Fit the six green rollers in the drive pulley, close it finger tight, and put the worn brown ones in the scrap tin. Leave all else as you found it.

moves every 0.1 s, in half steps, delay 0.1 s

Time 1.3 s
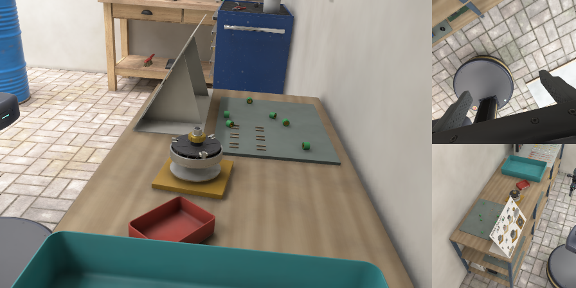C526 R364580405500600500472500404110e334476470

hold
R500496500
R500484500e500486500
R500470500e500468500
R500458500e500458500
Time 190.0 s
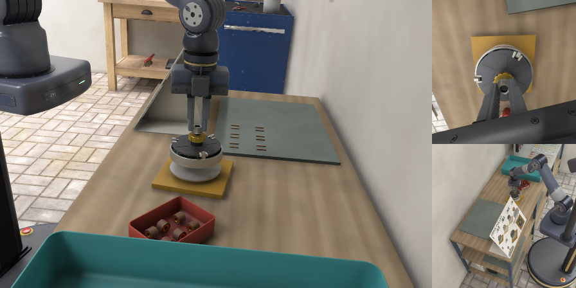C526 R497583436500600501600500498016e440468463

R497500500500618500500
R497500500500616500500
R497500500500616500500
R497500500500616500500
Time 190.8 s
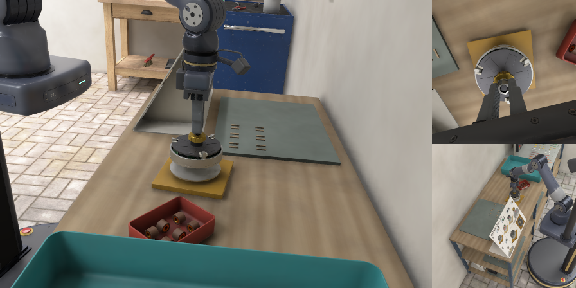C526 R497583435501600500481500402016e440468464

R497498500500618500500
R497498500500618500500
R497498500500618500500
R497498500501618499500
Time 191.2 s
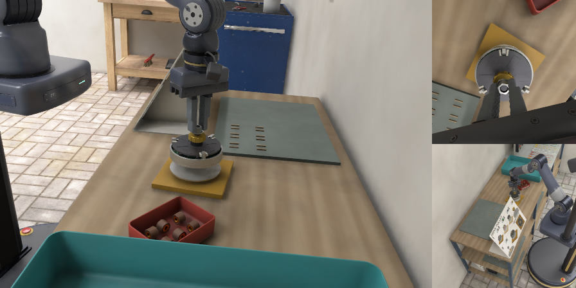C526 R497583435500600500413500451016e440468464

R497498500501618499500
R496498502500616500500
R497498503500618500500
R497498503500616500500
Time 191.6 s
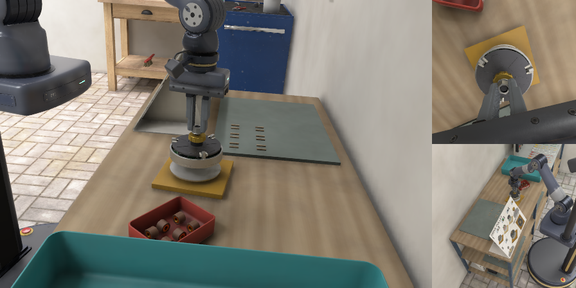C526 R496583436500600499406501535016e440468464

R499500501500616500500
R499500501500616500500
R499500501500616500500
R499500501501618499500
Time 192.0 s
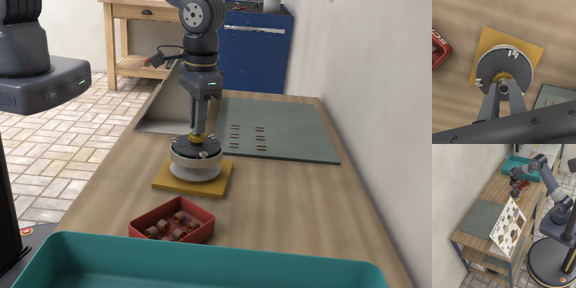C526 R497583436500600499467500594016e440468464

R499500501501592499500
R499500501500544500500
hold
hold
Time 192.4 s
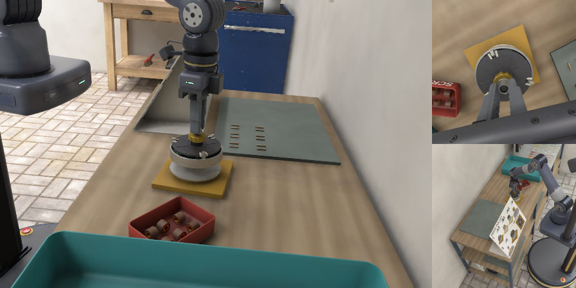C526 R497583436500600500529500596016e440468464

R499500501500498500515
R499500501500498500510
hold
R497498500
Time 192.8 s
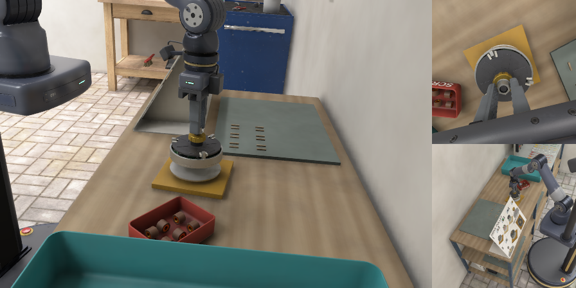C526 R497583436500600500529500596026e440468464

R497498500500492500500
R499498499500452500500
R499498499500408500500
R497498500500390500500
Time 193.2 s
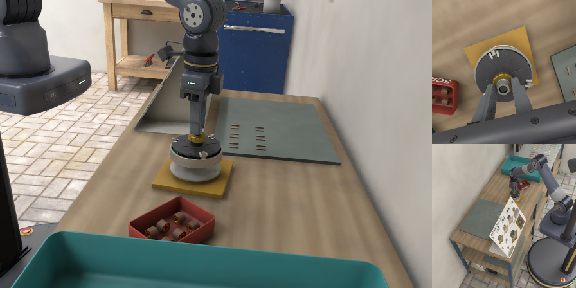C526 R497583436500600500522500598026e440468464

R497498500501386499500
R497498500501382499500
R499498499500382500500
R499498499500382500500
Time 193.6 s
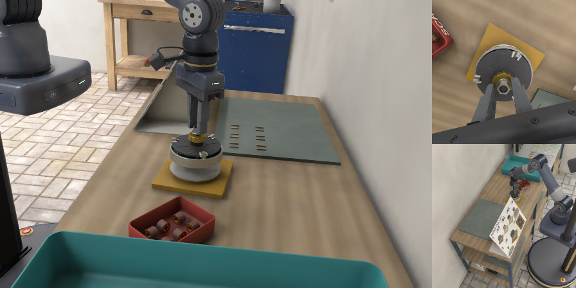C526 R496583436500600500435500576026e440468463

R497500500500384500500
R497500500500386500500
R500498500500384500500
R500498500500384500500
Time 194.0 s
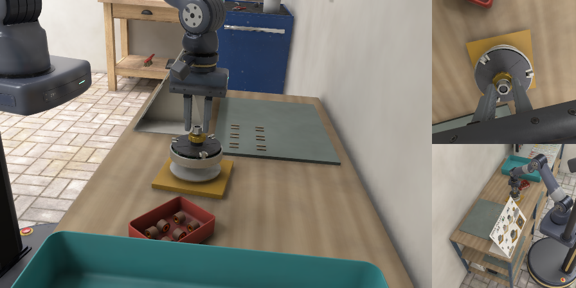C526 R496583436500600500400500499026e440468463

R497500500500384500500
R497500500500382500500
R497498500500382500500
R499498501500382500500
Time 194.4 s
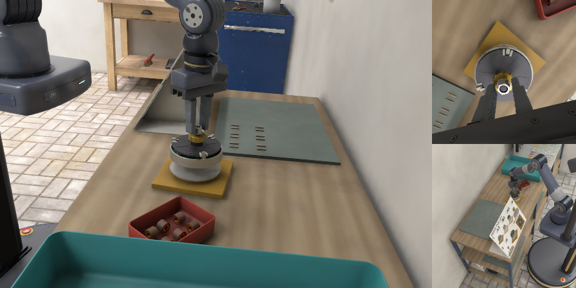C526 R496583435500600500436500423026e440468463

R499498501500384500500
R497498500500384500500
R497498500500386500500
R499498499500382500500
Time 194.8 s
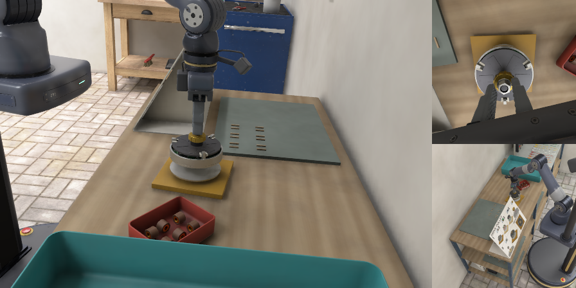C526 R497583436500600500508500400026e440468464

R499500499500384500500
R497500500500384500500
R497498500500382500500
R499498501500382500500
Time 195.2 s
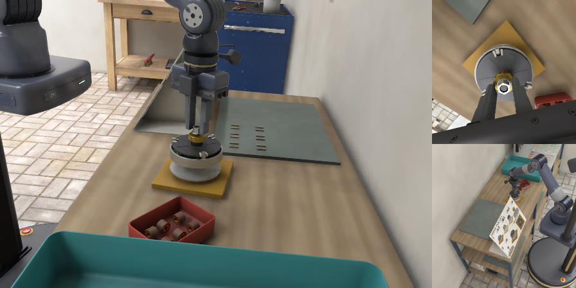C526 R497583435500600500587500451026e440468463

R499498501500392500474
R499498501501432499500
R497498500501476499500
hold
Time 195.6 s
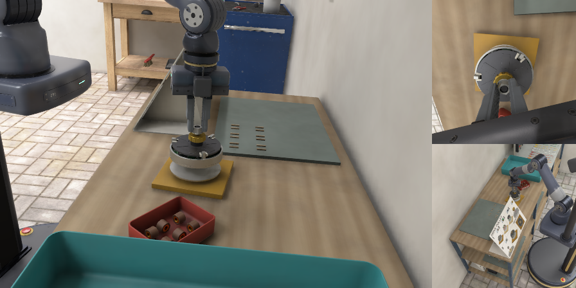C526 R497583436500600500598500521017e440468463

R497498500500508500500
R499500499500548500500
R499500499500592500500
R499500499500614500500
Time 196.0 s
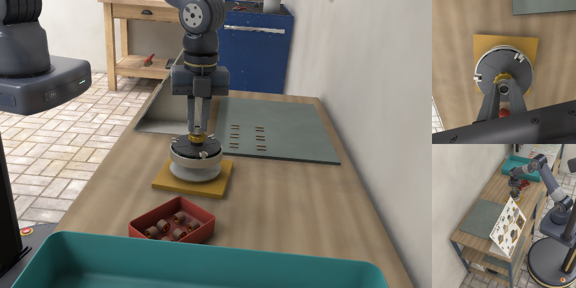C526 R497583436500600501600500508016e440468463

R499500499500618500500
R496500499500616500500
R496500499500618500500
R496498499500616500500
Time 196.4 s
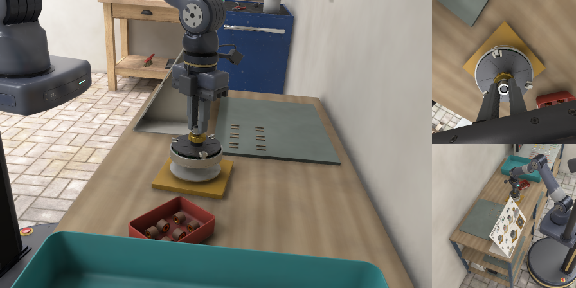C526 R497583436500600501579500438016e440468463

R497498500500616500500
R497498500501616501500
R497498500501618501500
R497498500500618500500
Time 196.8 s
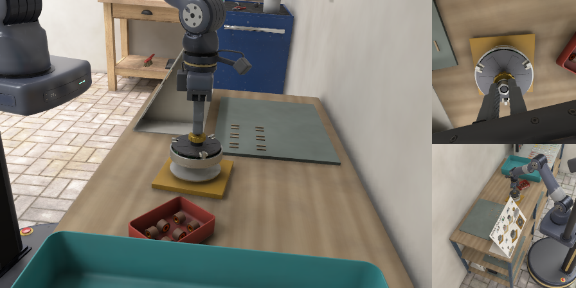C526 R497583435501600500493500400016e440468463

R496498502500618500500
R496498502500618500500
R496498502500616500500
R496498502500616500500
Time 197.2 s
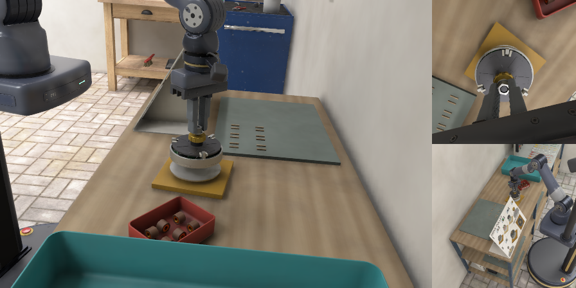C526 R497583435501600500419500442016e440468464

R496498502501618499500
R497498503501616499500
R497498503500616500500
R497498503501618501500
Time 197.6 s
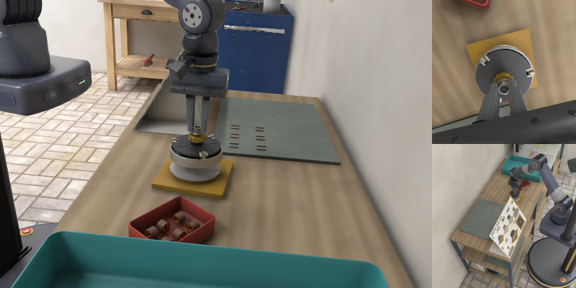C526 R496583435501600499403501525016e440468463

R499498501501618499500
R499498501500616500500
R499498501500616500500
R499498501501616499500
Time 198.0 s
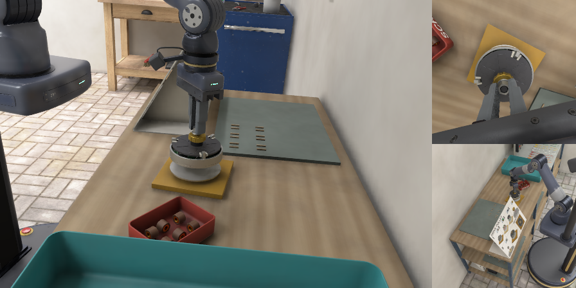C526 R496583436500600499457500590016e440468463

R499498501501610499500
R499498501500568500500
R497498500500524500500
hold
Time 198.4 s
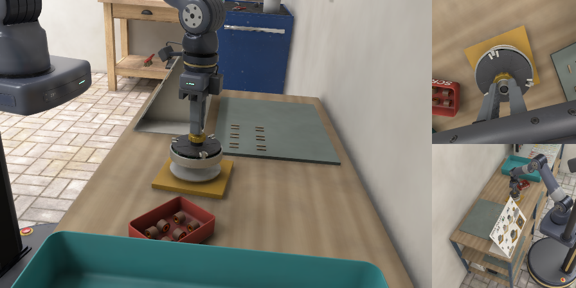C526 R496583436500600500525500597016e440468463

hold
hold
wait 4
R497496500500500500515
R497496500500500500510
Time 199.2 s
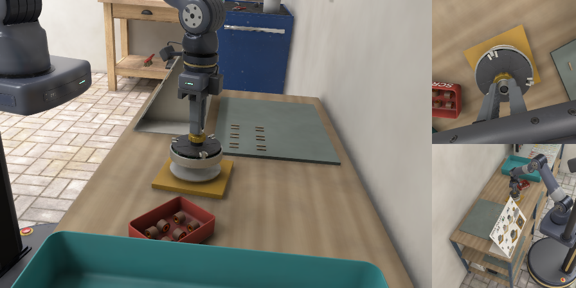C526 R496583436500600500529500596016e440468463

R497498500
hold
R497500500500474500500
R497498500500428500500
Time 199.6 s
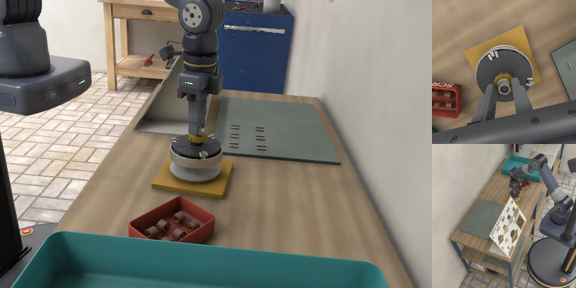C526 R496583436500600500527500596026e440468463

R499498499500394500500
R500498500500384500500
R499498501500382500500
R497498500500384500500
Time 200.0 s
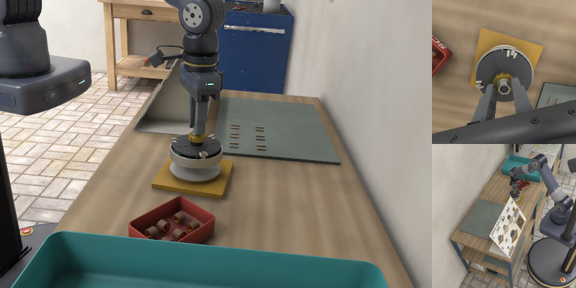C526 R496583436500600500463500593026e440468463

R497498500501384499500
R500500500501384499500
R500500500500382500500
R499498499500384500500
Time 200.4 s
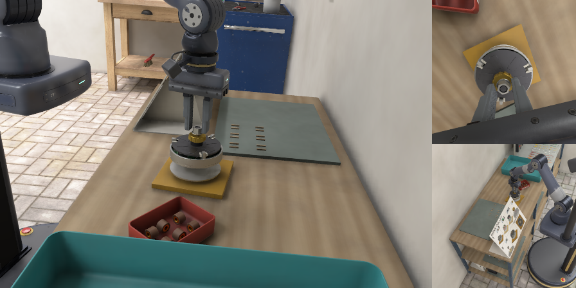C526 R496583436500600500402500521026e440468463

R497498500500384500500
R497498500500384500500
R499498501500384500500
R499498501500384500500
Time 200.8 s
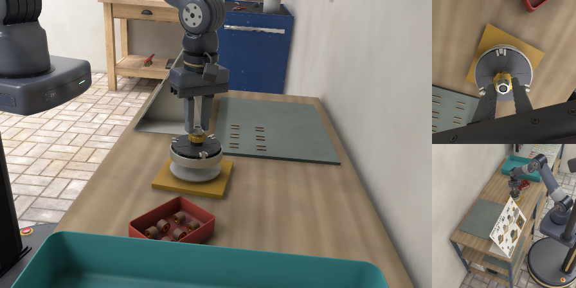C526 R496583435500600500421500438026e440468463

R497500500500384500500
R497500500500384500500
R497498500500382500500
R499498501500384500500
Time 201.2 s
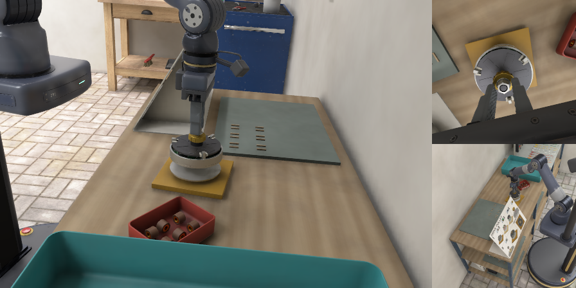C526 R496583435500600500496500400026e440468463

R499498501500382500500
R499500499500382500500
R499500499500384500500
R499500499501384499500
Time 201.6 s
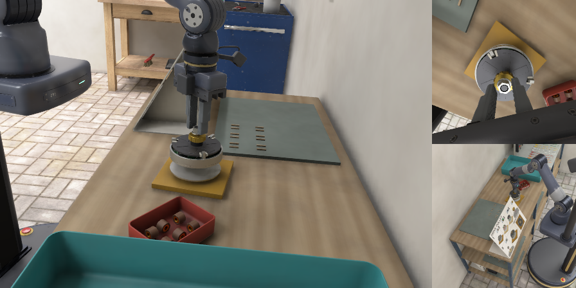C526 R497583435500600500575501433026e440468463

R497498500501384499500
R497498500499384499500
R497498500499410499474
R499498501500456500500
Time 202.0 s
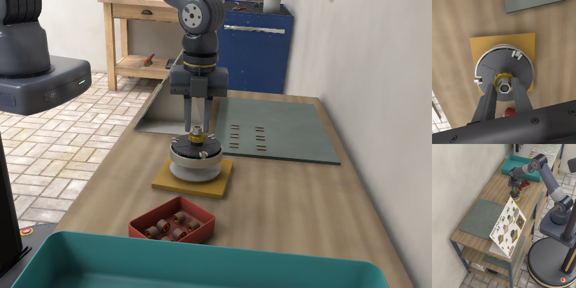C526 R496583435500600500600500504026e440468463

hold
hold
R497500500500528500500
R497500500500574500500
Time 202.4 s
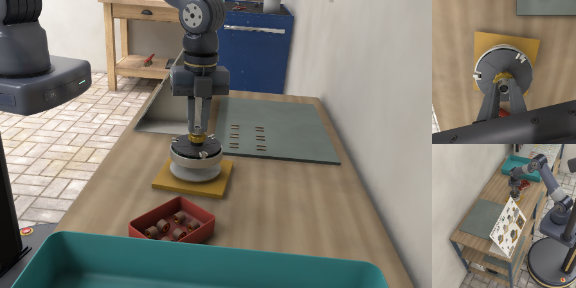C526 R497583436500600500598500521016e440468463

R496500502500606500500
R496500502500614500500
R496500502500614500500
R497500500500616500500
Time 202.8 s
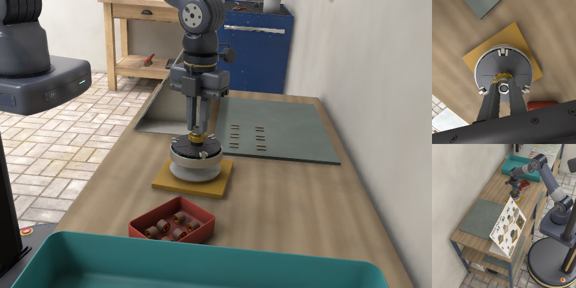C526 R497583435500600500585500447016e440468463

R497500500500616500500
R497500500500618500500
R497500500500618500500
R497498500501616499500
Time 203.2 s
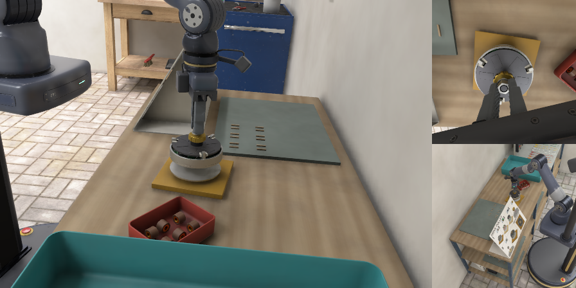C526 R497583435500600500514500401016e440468464

R497498500501618499500
R497498500500616500500
R497498500500616500500
R497498500500618500500
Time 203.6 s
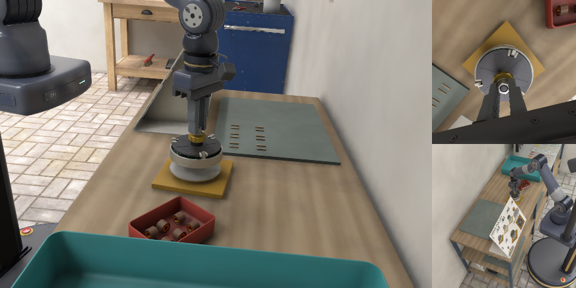C526 R497583436501600500442500419016e440468464

R499498499500616500500
R497498500501616499500
R497498500501616499500
R497498500500618500500
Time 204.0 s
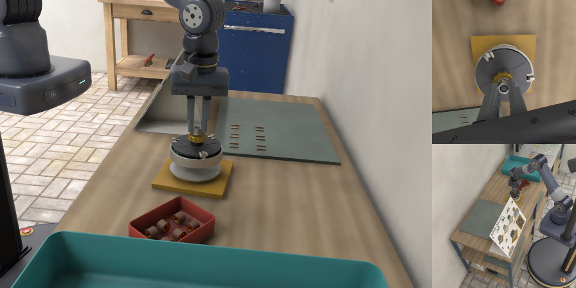C526 R497583436501600500400501503016e440468463

R497498500500618500500
R497498500500616500500
R497498500500616500500
R497498500500616500500
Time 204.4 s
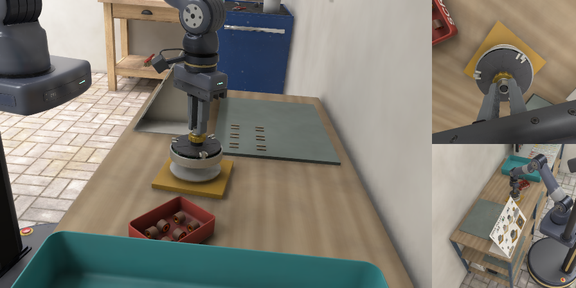C526 R497583436500600500438500579016e440468463

R496498499500616500500
R496498499500616500500
R496498499500590500500
R496498499500546500500
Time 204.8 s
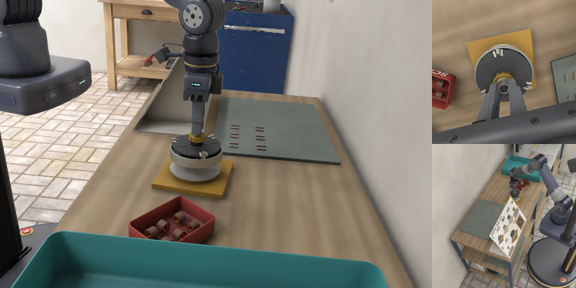C526 R497583436500600500518500598016e440468463

hold
hold
R496498502500500500515
R496498502500498500510
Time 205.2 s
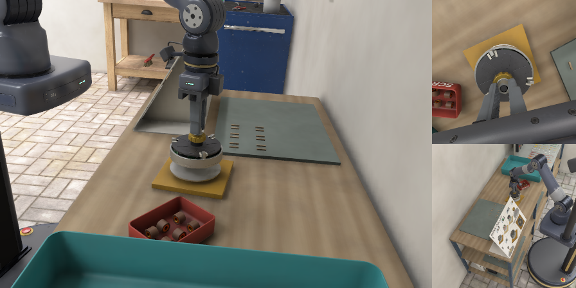C526 R497583436500600500530500596016e440468463

R497498500500498500500
hold
R499500499500492500500
R499498499500452500500
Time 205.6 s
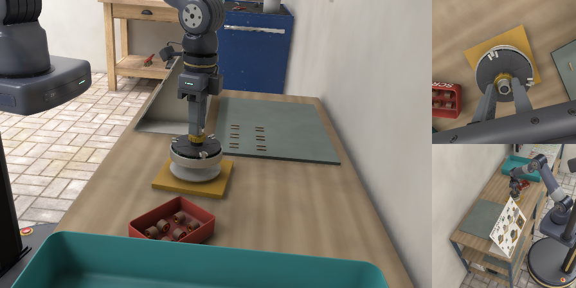C526 R496583436500600500528500596026e440468463

R500498500500408500500
R500498500500386500500
R497500500500384500500
R497500500500382500500
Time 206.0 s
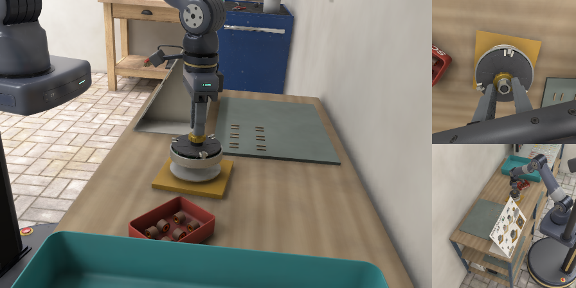C526 R497583436500600499463500593026e440468463

R497498500500384500500
R499498501501384499500
R499498501501384499500
R499498499500384500500
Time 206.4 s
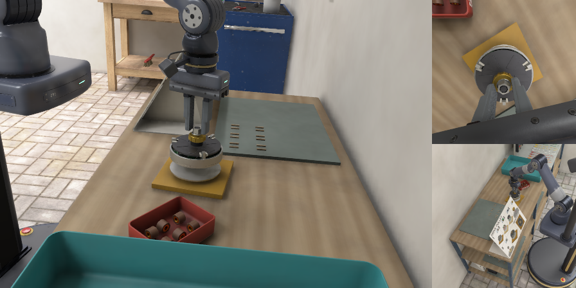C526 R496583436500600500405500531026e440468463

R499498499500382500500
R497500500500382500500
R497500500500384500500
R497498500500384500500
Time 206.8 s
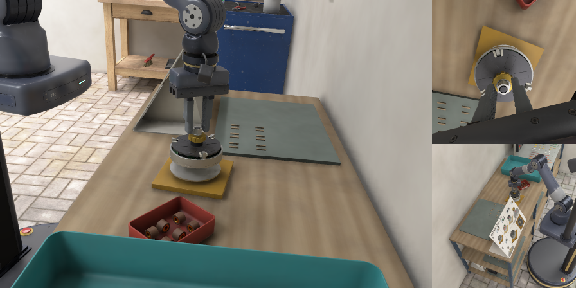C526 R496583435500600500410501456026e440468463

R497496500500382500500
R497498500500384500500
R500498500500382500500
R500498500500382500500
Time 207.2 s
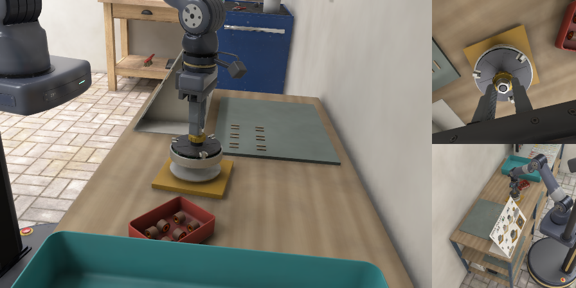C526 R496583435500600500475500403026e440468463

R499498501499384499500
R497500500499384499500
R497498500500384500500
R497498500500384500500
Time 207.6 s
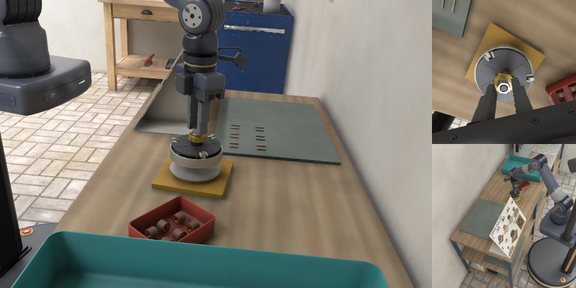C526 R497583435500600500558500419026e440468463

R497498500500384500500
R497498500500382500500
R497500500500390500474
R497500500500432500500
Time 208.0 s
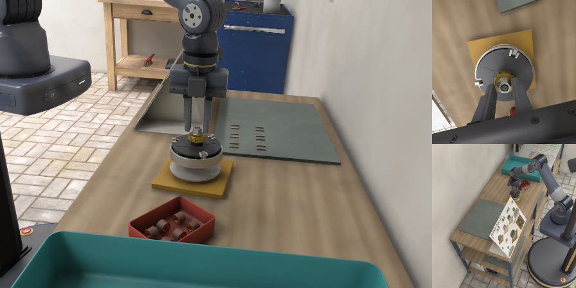C526 R496583435500600500600500493026e440468463

hold
hold
R494498500500508500500
R494498500500550500500
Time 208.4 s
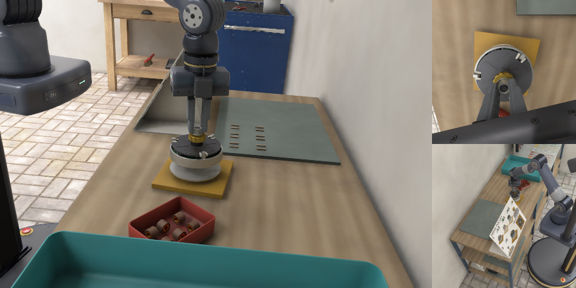C526 R497583435500600500597500523016e440468463

R494498500500594500500
R496498502500614500500
R496498502500620500500
R496498502500618500500
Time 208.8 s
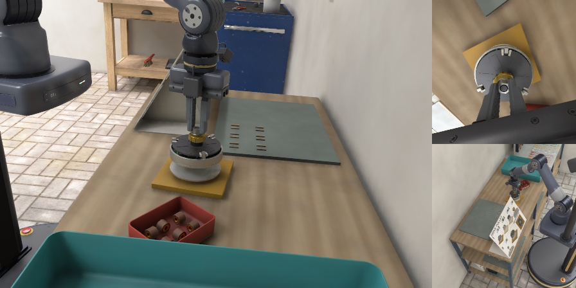C526 R497583435500600500590500457016e440468463

R497498500500618500500
R497500500500620500500
R497500500500618500500
R497500500500616500500
